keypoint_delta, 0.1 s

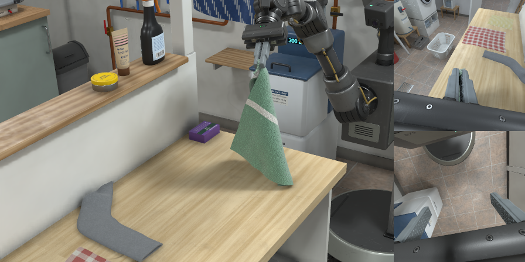R 425 673 2235, 0 100 0, -57 0 -82, 110. L 140 535 1463, -22 50 -84, -92 18 35, 5. Camera 879, -2 44 90, 100 4 0

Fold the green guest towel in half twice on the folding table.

R500500500 L493485501480468492471471494
